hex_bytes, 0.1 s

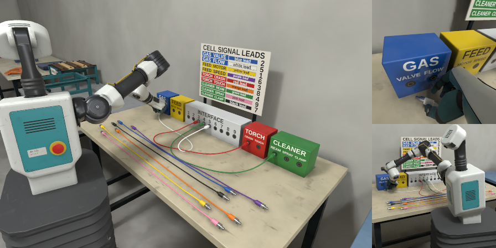R -159 560 1408, -3 87 50, 100 1 6, 14, tips 15 27 124, 15 67 125, 6 44 74, -10 40 66, -21 39 59. Base. Camera 587, 0 42 91, 100 -1 0

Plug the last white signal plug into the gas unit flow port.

7E7804832800800800DB3800800800800800800800800800800800800800800800800800800
